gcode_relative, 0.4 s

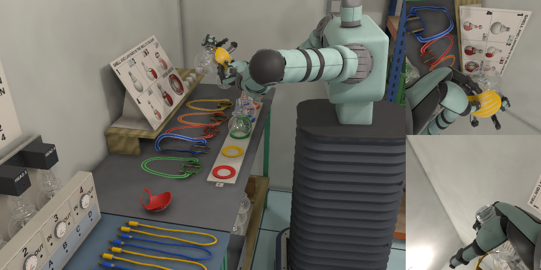R 494 -62 1227, -31 70 65, 94 11 33, 23, tips 13 -9 104, 17 29 62, 5 25 64. L 449 27 1149, 37 -76 53, -55 28 78, 7, tips 5 -30 103, 21 -48 106, 3 -49 105. Base. Camera 270 1400 1596, 17 -87 -47, -98 -17 -5

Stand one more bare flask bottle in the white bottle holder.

T1 G91 G1 X-8.6 Y13.5 Z-14.1 A-5.5 B3.4 C-0.2 S24.0
T2 G91 G1 X18.0 Y28.1 Z-43.1 A15.1 B-9.1 C-5.1 S8.4
T2 M100 (thumb) 3.9 1.2 1.0
T2 M100 (index) 0.0 -2.2 0.1
T2 M100 (middle) 1.0 -1.5 0.2
